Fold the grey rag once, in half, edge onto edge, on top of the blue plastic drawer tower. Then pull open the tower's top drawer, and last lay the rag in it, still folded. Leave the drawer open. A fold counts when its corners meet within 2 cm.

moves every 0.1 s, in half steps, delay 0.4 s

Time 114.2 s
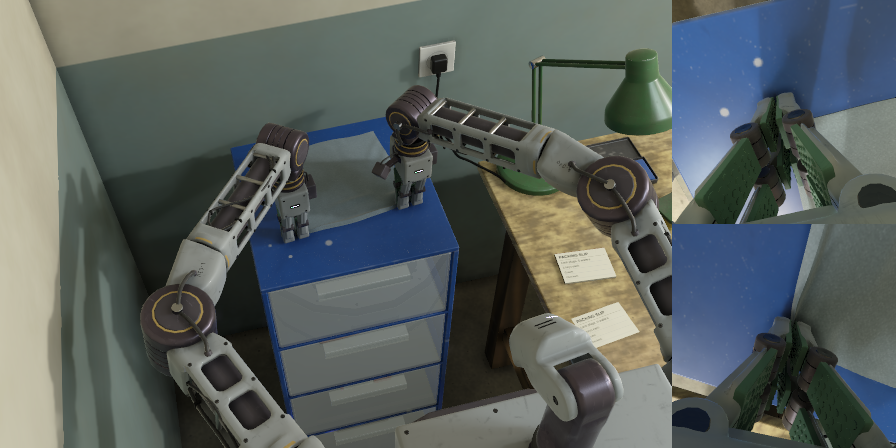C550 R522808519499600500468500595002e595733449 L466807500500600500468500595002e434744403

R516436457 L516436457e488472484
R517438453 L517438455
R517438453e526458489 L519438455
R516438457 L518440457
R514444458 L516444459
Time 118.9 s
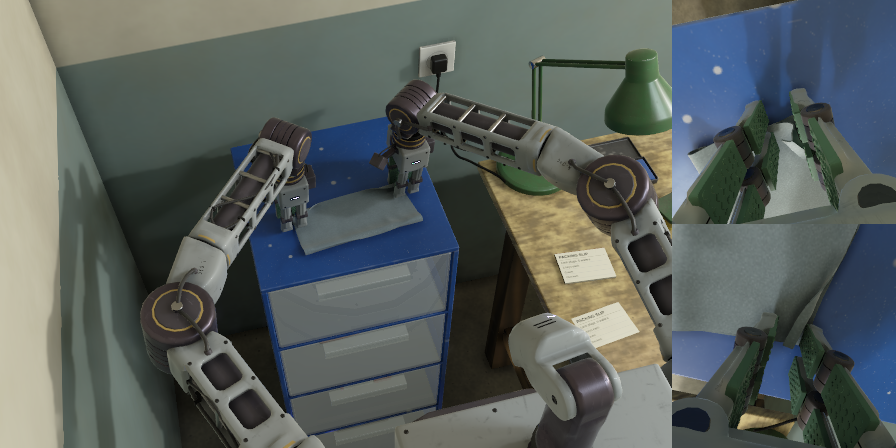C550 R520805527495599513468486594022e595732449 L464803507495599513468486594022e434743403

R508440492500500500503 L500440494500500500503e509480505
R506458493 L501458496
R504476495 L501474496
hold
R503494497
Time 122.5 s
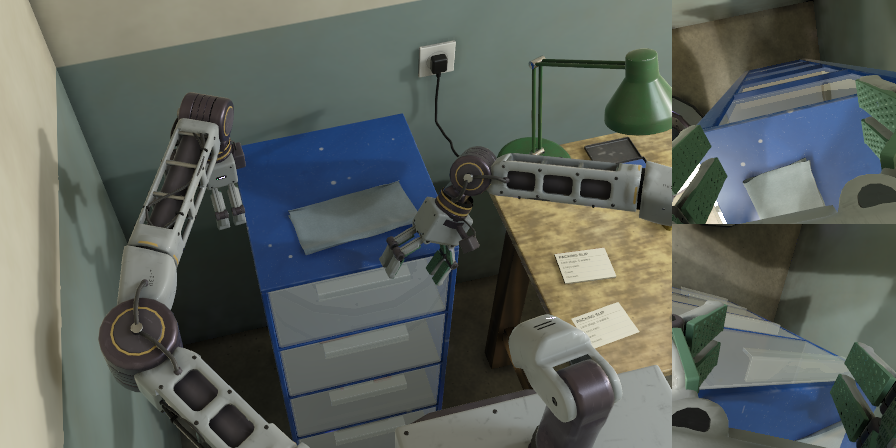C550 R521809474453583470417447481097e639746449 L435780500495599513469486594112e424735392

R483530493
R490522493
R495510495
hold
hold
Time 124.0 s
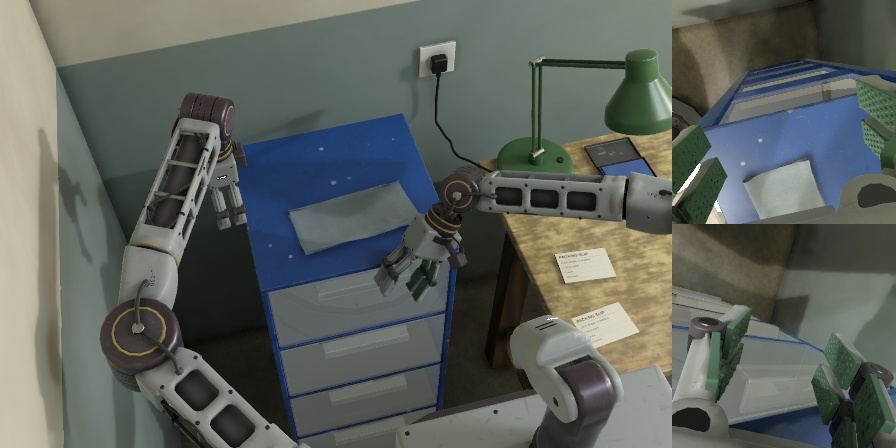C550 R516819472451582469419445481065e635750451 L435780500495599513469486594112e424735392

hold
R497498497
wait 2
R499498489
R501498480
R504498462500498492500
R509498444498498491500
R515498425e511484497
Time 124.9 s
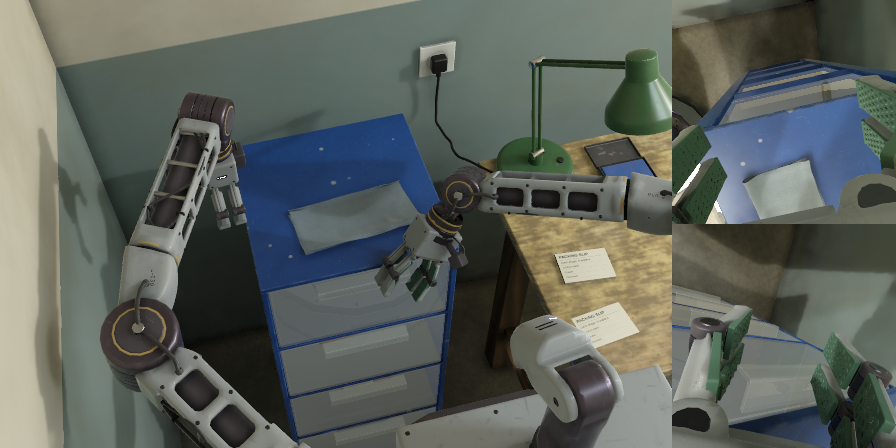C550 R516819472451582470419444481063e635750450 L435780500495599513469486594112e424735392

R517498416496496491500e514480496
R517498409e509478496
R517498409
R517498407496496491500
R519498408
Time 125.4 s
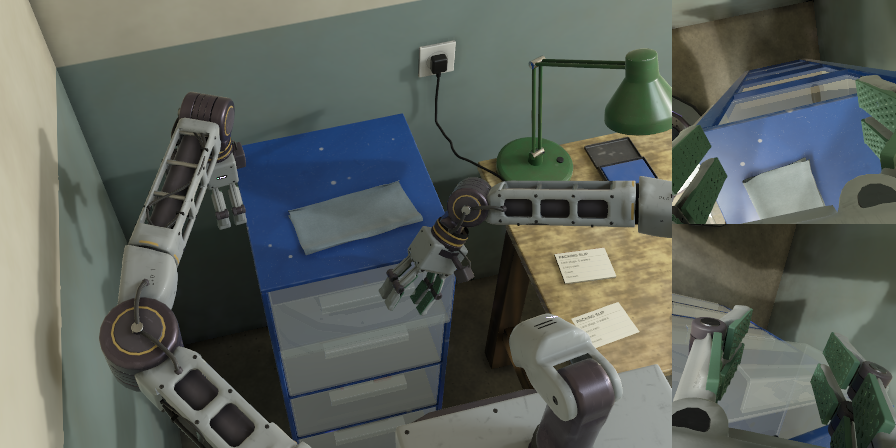C550 R519818461451581469419444481063e642748449 L435780500495599513469486594112e424734392

R519498408496494491500
R519500408e498482499
R519500410e494478500
R518500412499494489500e489482503
R515500423e488486505
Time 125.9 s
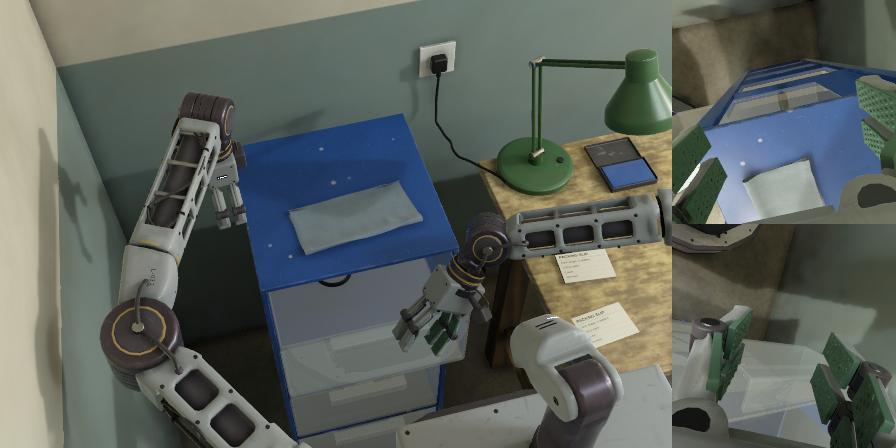C550 R524818438451581467419444482063e650746446 L435780500495599513469486594112e424735392

R512500435499494489500e486490506
R509500453e481490507
R505500468e479490509
R501500482e476492510
Re476494510
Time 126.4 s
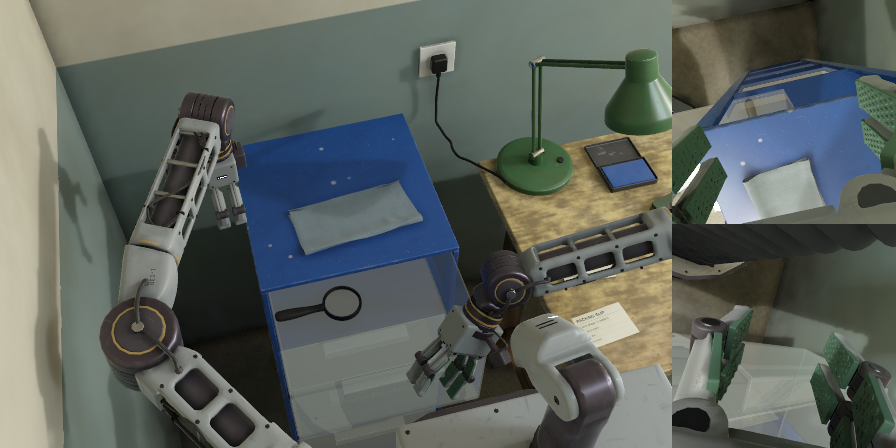C550 R529818418452580465419444482063e653743444 L435780500495599513469486594112e424735392

hold
hold
R500500494500496492529
hold
hold
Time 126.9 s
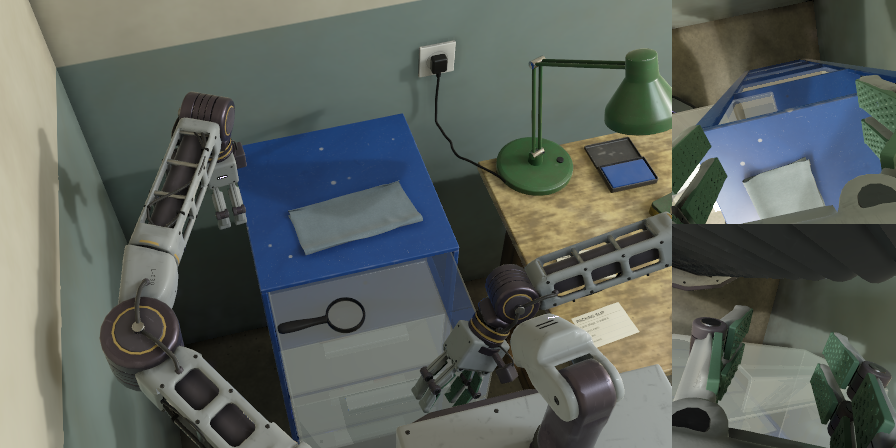C550 R530818413452580464419444483063e653743444 L435780500495599513469486594112e424735392

hold
R501498498501498496500
L502496499
R502496499
R504488499502500494500 L501496496
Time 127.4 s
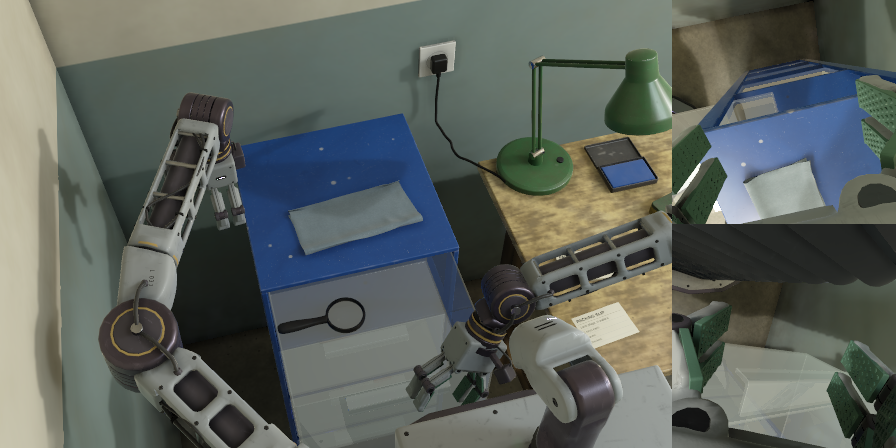C550 R529818413455581463418446481092e651743445 L435780499495599513469486594112e424735392

R507478498504500487500
R507462498507500475500
R508446502510502465489e448432508
R505432518510516457500e437414501
R502424536513534452474
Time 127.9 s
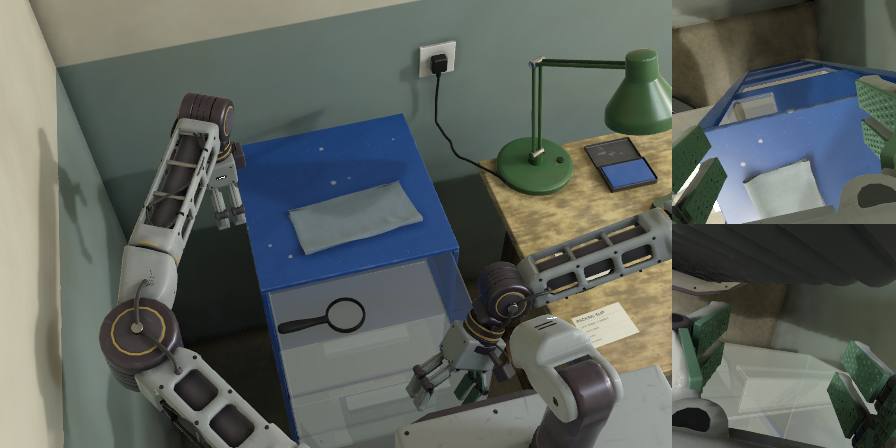C550 R530816413460584464415451480092e649740445 L435780499495599513469486594112e424735392

R500422554516554450500
R497424572519572455468
R495440586518580464500e449424473
R494458596515582475500e458446478 L504496499
R494476604511584484500e472472488
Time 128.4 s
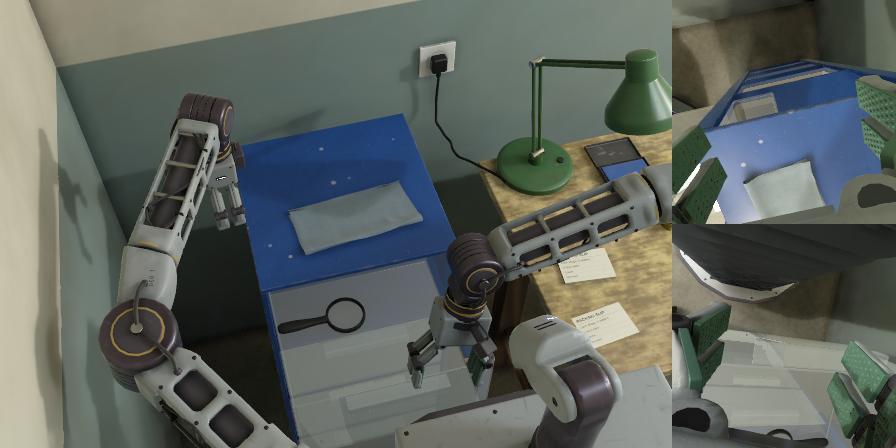C550 R531799420490597479401489500091e633717444 L435780499495599513469486594112e424735392

R493488606507582491500e476488496
R493494606505582495500
R493494606507582496500
R493494606507580496500
R493494606507580498500e462502504
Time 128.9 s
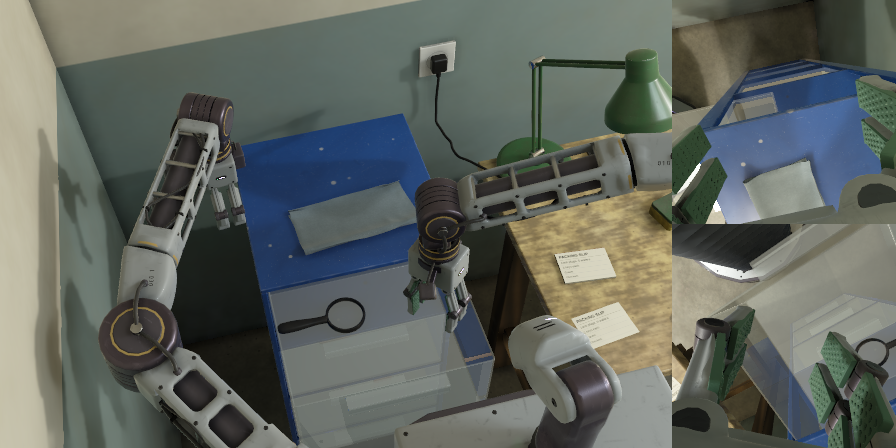C550 R528789447502600492428507569060e624704439 L435780500495599513469486594112e424735392

R492496604506580500500e458502503
R491496606508582500500
R493496606506582500500
R493498606506580500500
R489502599506578500500e445544520
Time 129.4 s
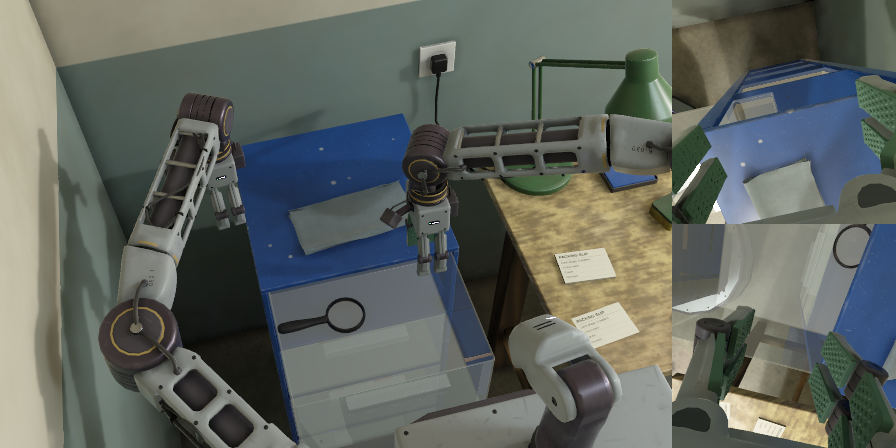C550 R526788476501600495497505600060e616704440 L435780500495599513469486594112e424735392

R487506592504574501500e444558522
R488512582504570501500
R488514572502564501500e440566514
R487512561502560501500e442570513
R494512544502550501500e448556508
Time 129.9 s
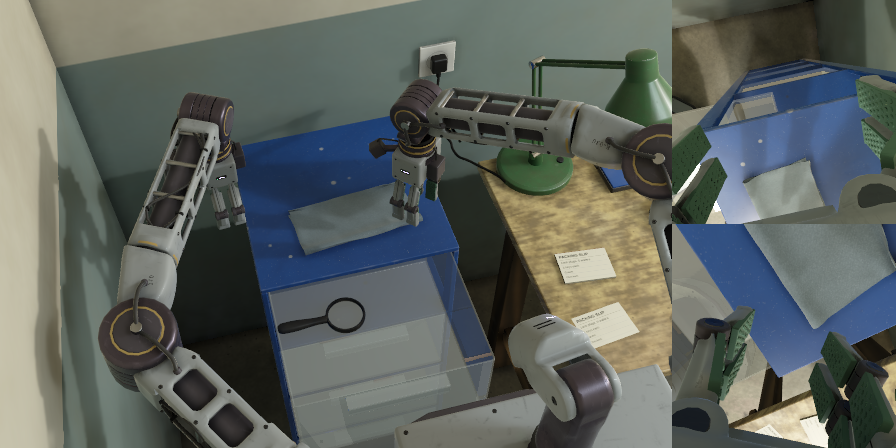C550 R523789504500600499565501576060e602712443 L435780500495599513469486594112e424735392

R497508526502536501500
R501504511502520501500
R502500501 L503496497
hold
hold
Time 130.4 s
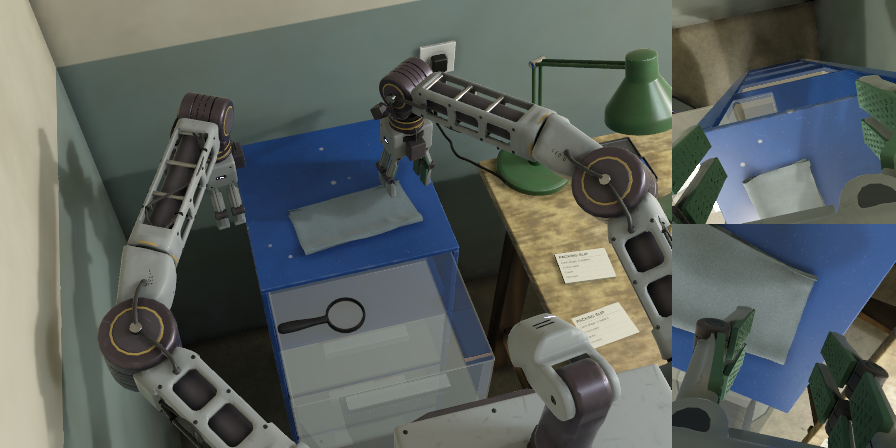C550 R520792518500600499594500535060e590725445 L435780500495599513469486594112e424735392

hold
R505506497500498500496
R507518498500498500486
R511538497
R513550499502498501489
R513552499
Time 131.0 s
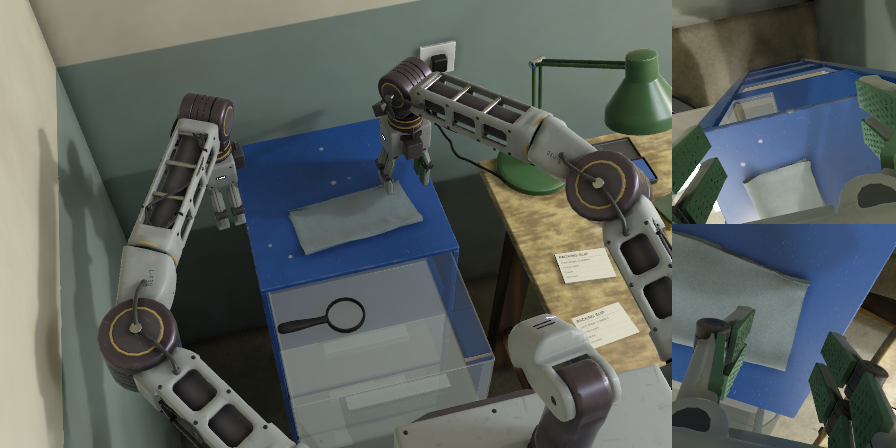C550 R520793519500600500595500532060e590725445 L435780499495599513469486594112e424735392

R511546499
R507532498e498534508
R503520497e496534507
hold
R505504497
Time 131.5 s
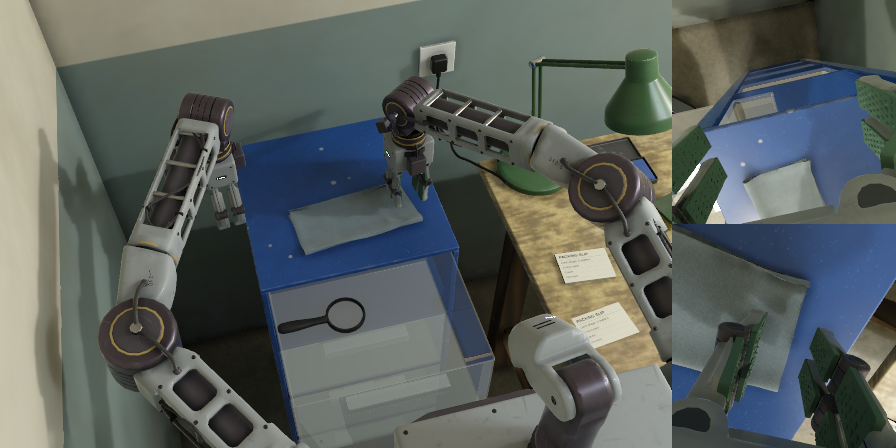C550 R522805519500600500594500534041e592729447 L435780500495599513469486594112e424735392

hold
hold
R503504497500500500460
hold
hold
hold
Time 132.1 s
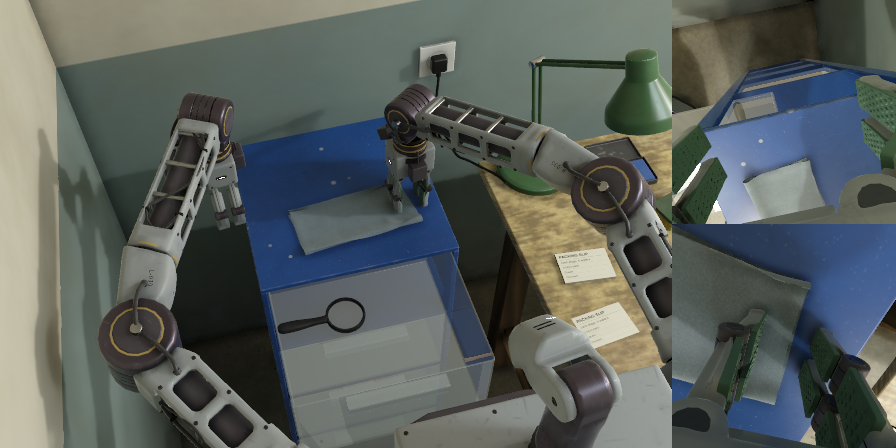C550 R522808519500600500594500533041e593732448 L435780499495599513469486594112e424735392

hold
hold
hold
hold
R502494494
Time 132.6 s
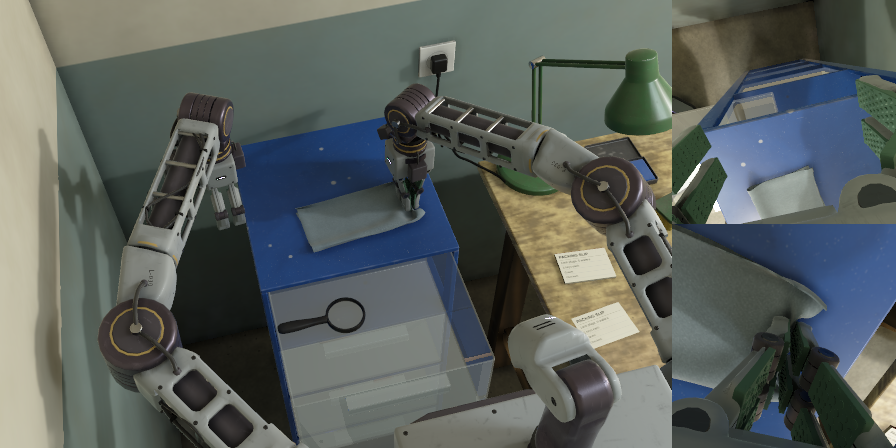C550 R522808519499600500594501533004e593732448 L435780499495599513469486594112e424735392

R498480493
R490458491499502502500
R481436484498502506500
R472422475498502506500
R463420467496502505500
R458418464496500505500
R457418459498500506500
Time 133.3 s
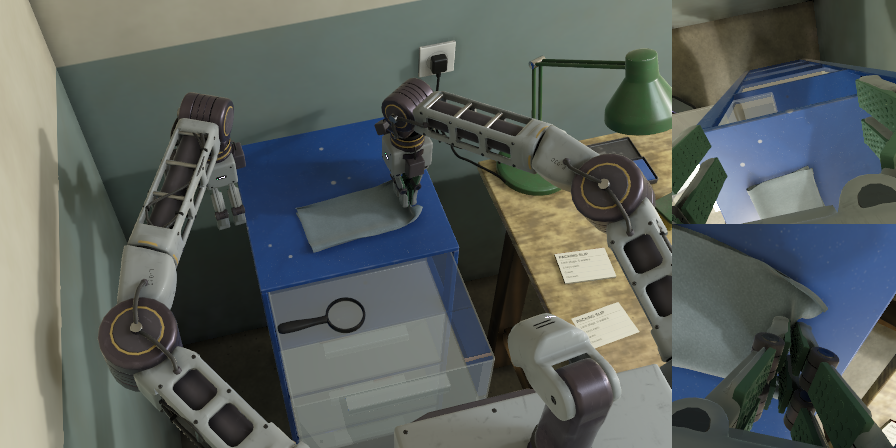C550 R519800518498600500595502533004e593729447 L435781500495599513469486594112e424735392

R458416457498500506500
R457418455498502506500
R456420448498504506500
R457422446499504504500
R456422440497504503500e464474473
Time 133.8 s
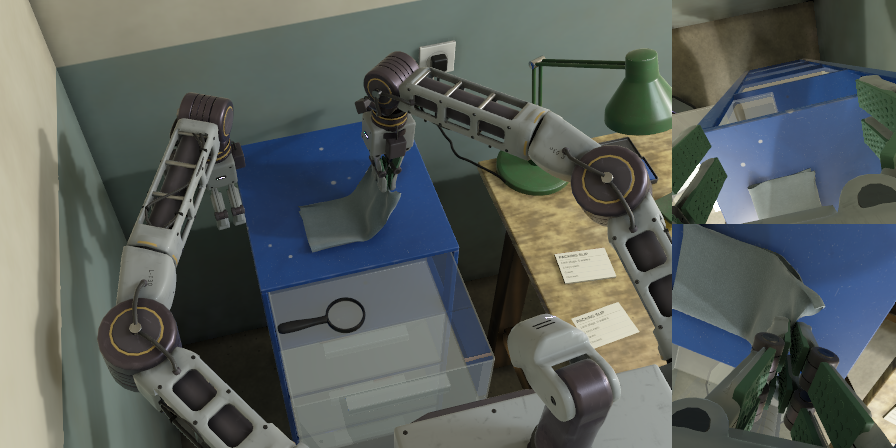C550 R507779509493600498595508532004e589720443 L435780500495599513469486594112e424735392

R457426436497506503500e464472471
R459430431499508504500
R461438425499506502500
R465448416500506500500
R470460407
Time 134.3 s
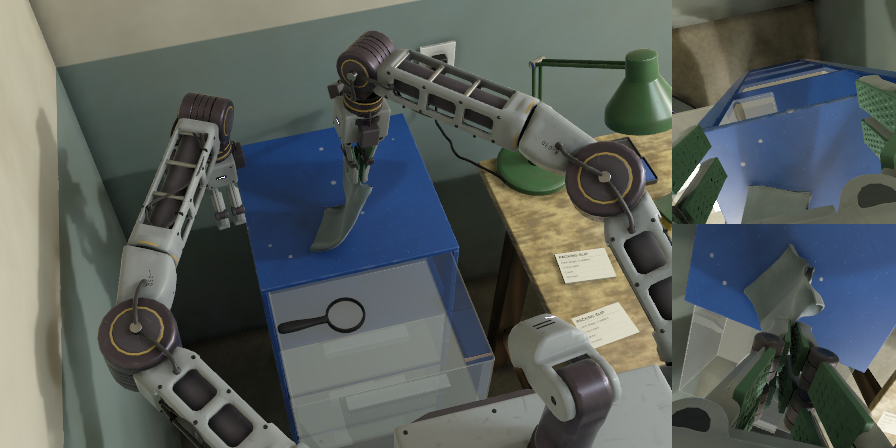C550 R496760496489599497595511528004e584713438 L435780500495599513469486594112e424735392

R476472400500502500500
R483484398499502498500
R488494395499502496500
R490500393499500496500
R490502402501500496500e496476476
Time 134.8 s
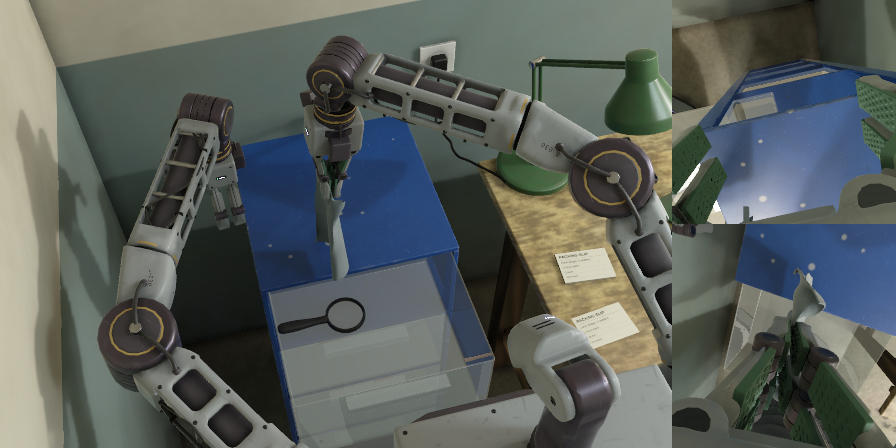C550 R484746471489599498597512523004e583700430 L435780499495599513469486594112e424735392

R493502413501500496500e490480476
R496502439e490490485
R500500463
R502498484498500499500
R504496495
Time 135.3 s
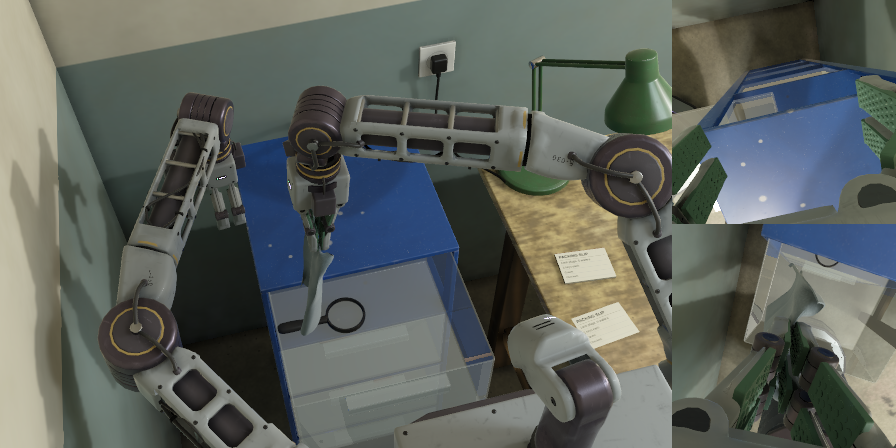C550 R480746445492600499597508523004e584692423 L435780499495599513469486594112e424735392

hold
hold
hold
hold
hold
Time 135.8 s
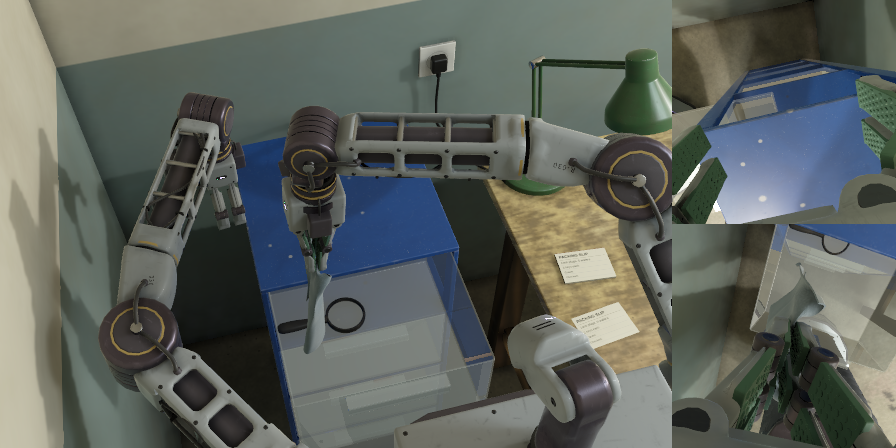C550 R480747440493600498597507523004e584691422 L435781500495599513469486594112e424735392

hold
hold
hold
hold
hold
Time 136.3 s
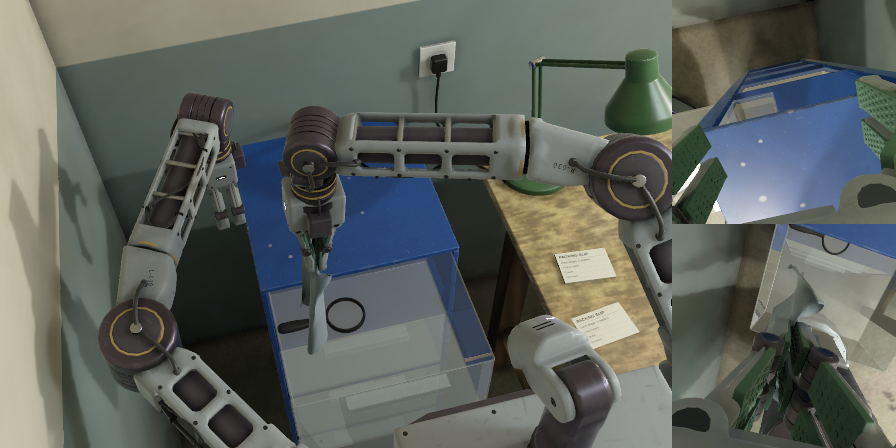C550 R480747440493600498597507523004e584691422 L435780500495599513469486594112e424735392

hold
hold
hold
hold
hold
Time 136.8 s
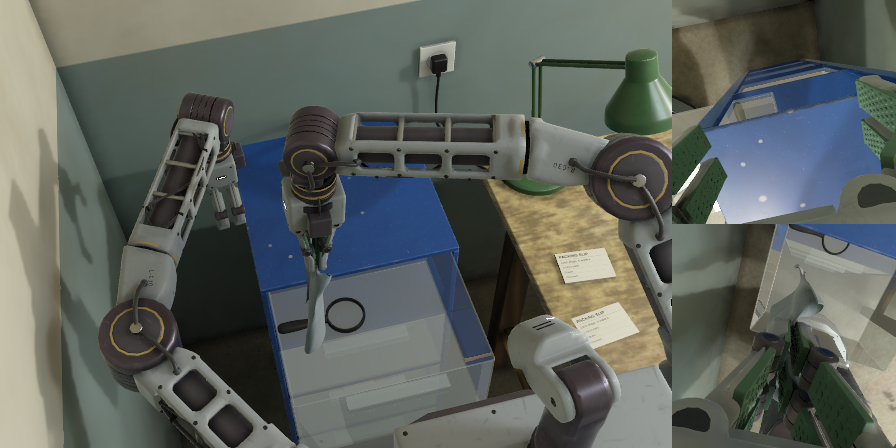C550 R480747440493600498597507523004e584691422 L435780499495599513469486594112e424735392

hold
hold
hold
hold
hold
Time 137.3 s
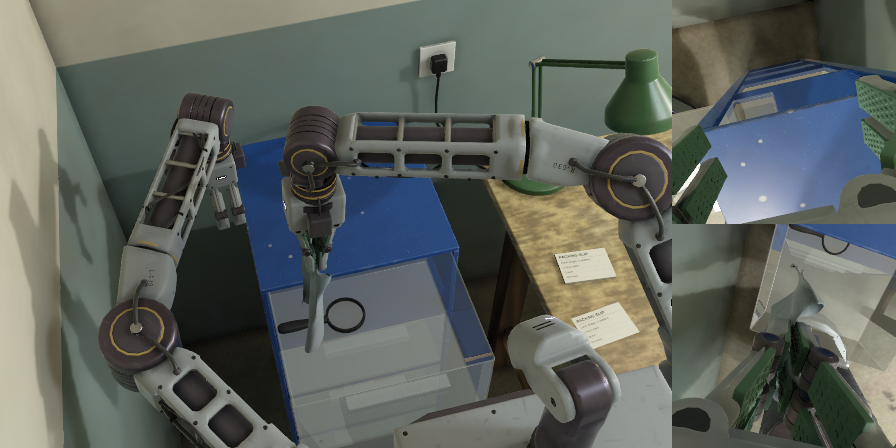C550 R480747440493600498597507523004e584691422 L435780500495599513469486594112e424735392

hold
hold
hold
hold
hold
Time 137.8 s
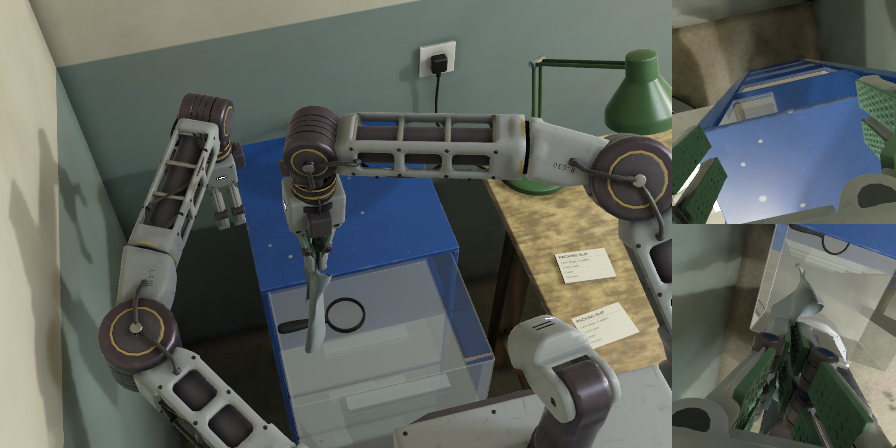C550 R480747440493600498597507523004e584691422 L435780500495599513469486594112e424735392

hold
hold
hold
hold
hold
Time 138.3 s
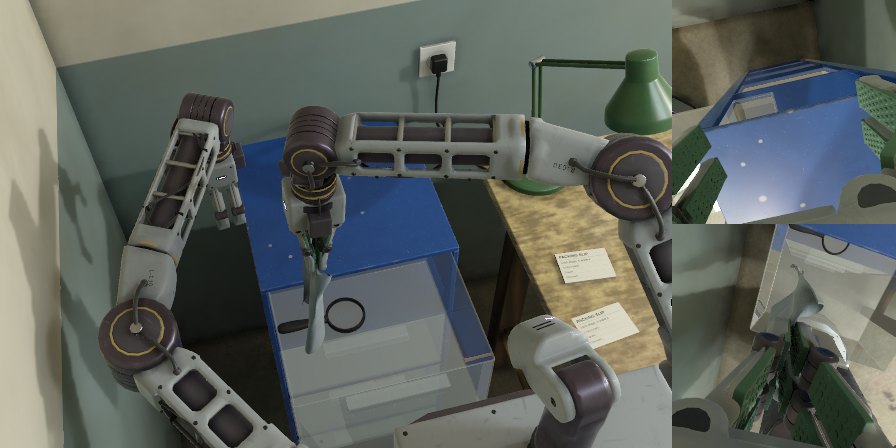C550 R480747440493600498597507523004e584691422 L435780500495599513469486594112e424735392

hold
hold
hold
hold
R502500499
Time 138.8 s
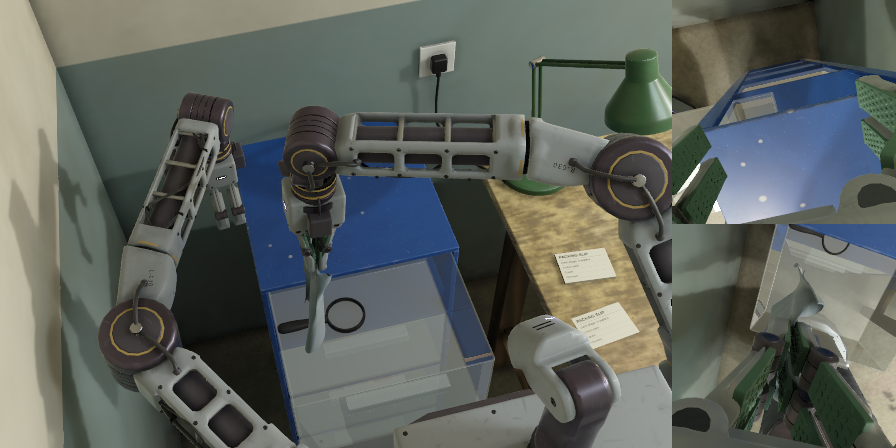C550 R480747440493600498597507523004e584691422 L435780500495599513469486594112e424735392

R502510499
R501524496501500498500
R497548495501500496500
R495570496502500494500
R493590496502500494500
R493598494502500494500
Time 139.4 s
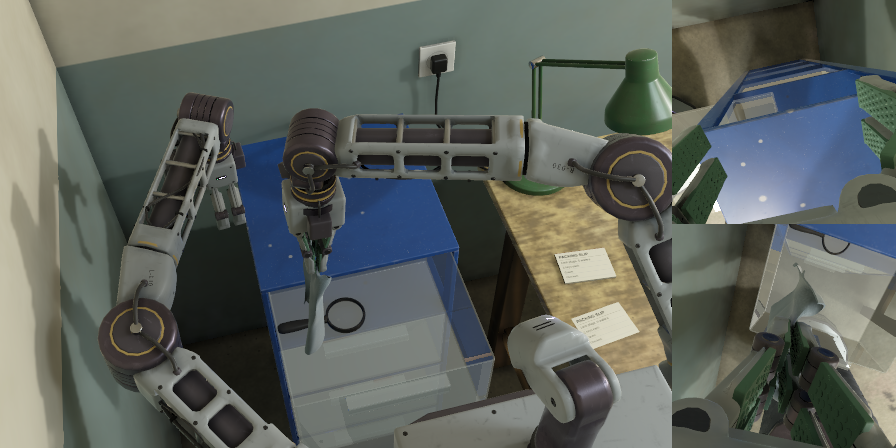C550 R480749440494600498597507523004e583692422 L435780499495599513469486594112e424735392

R495602495
R496600493502500499500
R498600493502502499500e471534508
R500600494e471536508
R509596496e484534514
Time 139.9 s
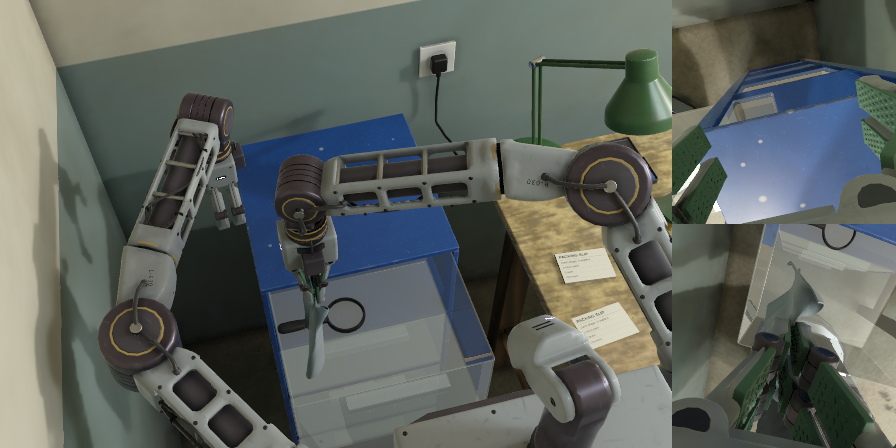C550 R477774439499600499597501523004e577699426 L435781500495599513469486594112e424735392

R523592500
R540584507
R553576511
R559572512
R559570510
